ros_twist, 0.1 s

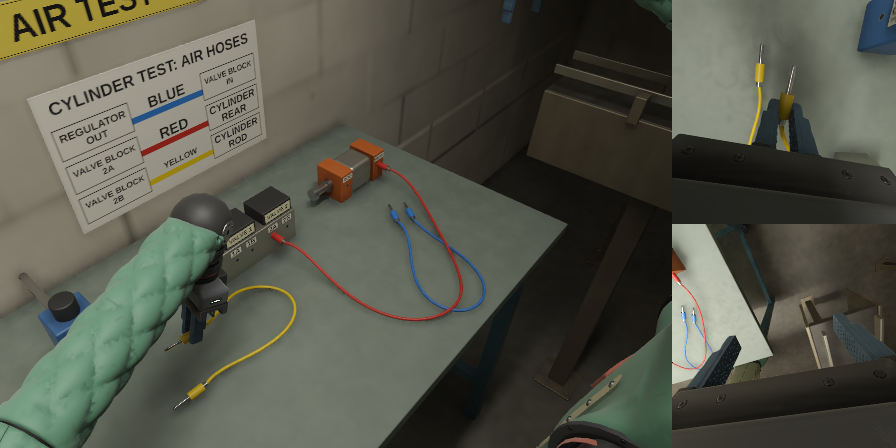R 739 -623 375, 0 1 -100, 0 -100 -1, 110. L 653 337 98, 0 26 -96, 100 -1 0, 14. Camera 102 510 783, 57 -50 -65, -66 -75 0

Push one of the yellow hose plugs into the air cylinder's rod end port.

right_twist: {linear: {x: -0.004, y: -0.001, z: 0.002}, angular: {x: 0.00, y: 0.00, z: 0.00}}
right_gripper: {position: 0.110}
left_twist: {linear: {x: 0.006, y: -0.059, z: 0.031}, angular: {x: 0.00, y: 0.01, z: -0.18}}
left_gripper: {position: 0.000}
